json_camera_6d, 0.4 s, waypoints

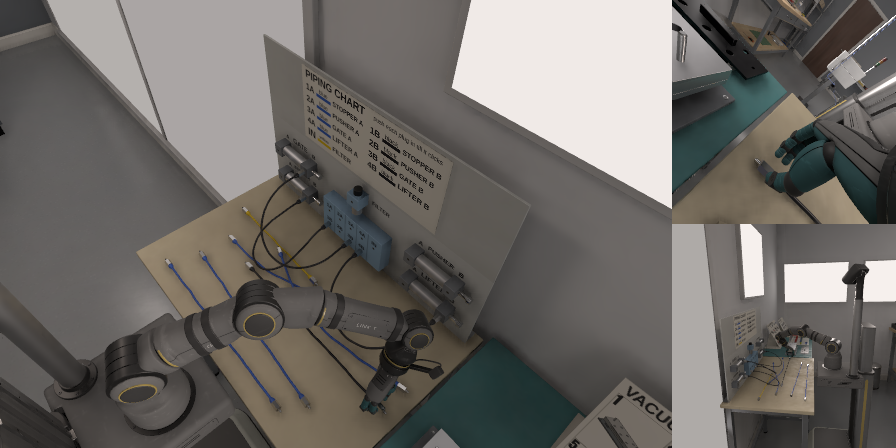R 96 395 1014, 6 64 77, -75 53 -39, 20, tips 13 23 104, 18 56 105, 3 56 105. Base. Camera 1058, 1 -66 -75
{"arm": {"position": [0.096, 0.395, 1.014], "rotation": [0.656, 0.558, -0.508, -0.753, 0.533, -0.386], "gripper": 0.020, "thumb": [0.013, 0.023, 0.104], "index": [0.018, 0.056, 0.105], "middle": [0.003, 0.056, 0.105]}, "base": [0.000, 0.000, 0.000]}

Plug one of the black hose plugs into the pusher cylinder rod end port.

{"arm": {"position": [0.096, 0.409, 1.031], "rotation": [0.649, 0.563, -0.512, -0.759, 0.528, -0.382], "gripper": 0.021, "thumb": [0.013, 0.023, 0.104], "index": [0.017, 0.056, 0.105], "middle": [0.004, 0.056, 0.105]}, "base": [0.000, 0.000, 0.000]}
